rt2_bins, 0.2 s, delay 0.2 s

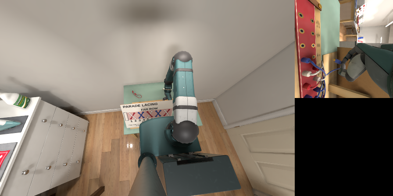R 341 -25 99, -37 55 -75, -86 -51 5, 0, tips 18 36 106, 19 49 108, 6 45 63. Base. Head -6 63. Camera 3 169 965, 45 -5 -89, -10 -100 0

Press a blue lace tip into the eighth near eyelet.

0 138 122 118 132 130 127 255 128 128 128 128 128 128 128 128 128 128 128 128 128 128
